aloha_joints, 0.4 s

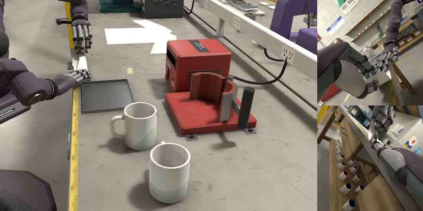R joints 6 63 55 123 -38 2 -42, 344 270 813, -9 46 -88, -24 85 47, 31, tips 61 118 83, 27 158 112, 4 171 116, -18 162 111, -41 136 96. L joints -22 -57 -65 121 10 70 -94, 239 435 933, 45 -43 -78, -56 54 -62, 0, tips 15 -32 139, 21 -46 140, 4 -47 140, -12 -42 136, -27 -45 121. Torso joints 423. Camera 1119 -381 1366, -45 74 -50, 84 54 3
[-0.391, -0.999, -1.141, 2.115, 0.176, 1.221, -1.641, 0.00, 0.015, -0.032, 0.139, 0.021, -0.046, 0.140, 0.004, -0.047, 0.140, -0.012, -0.042, 0.136, -0.027, -0.045, 0.121, 0.104, 1.098, 0.957, 2.150, -0.656, 0.037, -0.731, 0.28, 0.061, 0.118, 0.083, 0.027, 0.158, 0.112, 0.004, 0.171, 0.116, -0.018, 0.162, 0.111, -0.041, 0.136, 0.096, 0.423]

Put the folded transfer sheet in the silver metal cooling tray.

[-0.372, -0.971, -1.063, 2.109, 0.221, 1.220, -1.596, 0.00, 0.016, -0.042, 0.136, 0.020, -0.042, 0.138, 0.004, -0.044, 0.139, -0.012, -0.042, 0.136, -0.027, -0.046, 0.121, 0.120, 1.038, 0.993, 2.166, -0.635, 0.085, -0.705, 0.23, 0.061, 0.118, 0.083, 0.027, 0.149, 0.120, 0.004, 0.171, 0.115, -0.018, 0.161, 0.111, -0.041, 0.136, 0.096, 0.423]
